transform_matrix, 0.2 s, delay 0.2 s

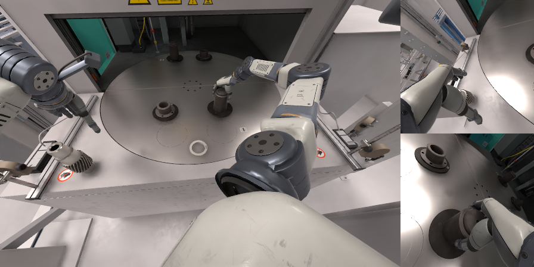R 380 -591 92, 0 0 -100, 100 0 0, 70, tips 16 6 125, 21 91 125, 4 91 125, -13 85 122, -27 87 109. L 529 -52 256, 0 0 -100, -100 0 0, 96, tips 15 12 123, 21 -106 124, 4 -106 125, -13 -107 122, -28 -104 102. Camera 87 -57 552, 39 -47 -80, -77 -64 0
right matrix: -0.002 1.000 -0.001 0.380 1.000 0.002 -0.001 -0.591 -0.001 -0.001 -1.000 0.092; gripper: 0.070; thumb: 0.016 0.006 0.125; index: 0.021 0.091 0.125; middle: 0.004 0.091 0.125; ring: -0.013 0.085 0.122; little: -0.027 0.087 0.109
left matrix: 0.002 -1.000 0.000 0.529 -1.000 -0.002 0.000 -0.052 0.000 0.000 -1.000 0.256; gripper: 0.096; thumb: 0.015 0.012 0.123; index: 0.021 -0.106 0.124; middle: 0.004 -0.106 0.125; ring: -0.013 -0.107 0.122; little: -0.028 -0.104 0.102

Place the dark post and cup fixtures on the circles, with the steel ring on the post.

right matrix: 0.000 1.000 0.000 0.382 1.000 0.000 -0.001 -0.591 -0.001 0.000 -1.000 0.103; gripper: 0.055; thumb: 0.019 0.052 0.113; index: 0.020 0.062 0.122; middle: 0.004 0.075 0.123; ring: -0.012 0.080 0.122
left matrix: 0.002 -1.000 -0.001 0.529 -1.000 -0.002 0.000 -0.052 0.000 0.001 -1.000 0.256
